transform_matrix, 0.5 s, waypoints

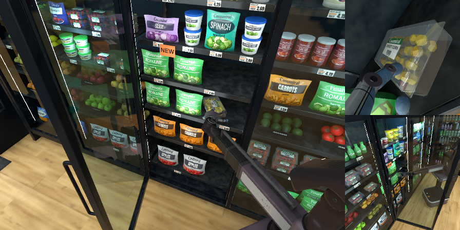R 856 -96 60, 76 -58 -29, -30 10 -95, 73, tips 0 -8 151, 92 53 132, -16 9 108. Camera -148 575 999, 72 -27 -63, -36 -93 -1
matrix: -0.579 -0.295 0.760 0.856 -0.809 0.096 -0.580 -0.096 0.098 -0.951 -0.295 0.060; gripper: 0.073; thumb: 0.000 -0.008 0.151; index: 0.092 0.053 0.132; middle: -0.016 0.009 0.108

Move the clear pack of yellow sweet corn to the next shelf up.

matrix: -0.539 -0.164 0.826 0.858 -0.838 0.008 -0.545 -0.113 0.083 -0.986 -0.142 0.097; gripper: 0.068; thumb: 0.000 0.000 0.147
